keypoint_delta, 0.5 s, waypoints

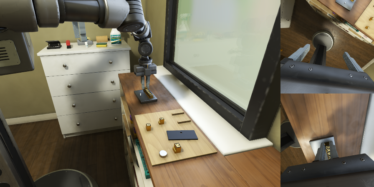R 22 382 839, 0 100 0, 95 0 31, 15. L -248 101 721, 0 100 0, 50 0 -87, 110. Camera 424, -1 45 89, 100 2 0

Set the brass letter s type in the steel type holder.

R500509500507500501494499497
